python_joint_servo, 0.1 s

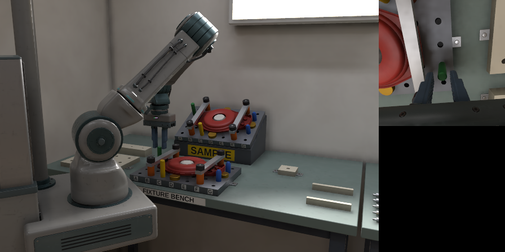R joints 4 47 70 116 -53 58 55, 358 323 89, -1 -1 -100, -62 79 0, 27. Torso joints 499. Base. Camera -140 -925 455, 44 87 -22, 90 -45 0
arm.servo_j([0.072, 0.819, 1.215, 2.031, -0.927, 1.016, 0.958])
arm.gripper.move(0.027)
torso.move(0.499)
base.move(0.000, 0.000, 0.000)

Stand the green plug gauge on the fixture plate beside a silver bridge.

arm.servo_j([0.097, 0.781, 1.262, 2.014, -0.871, 1.055, 0.926])
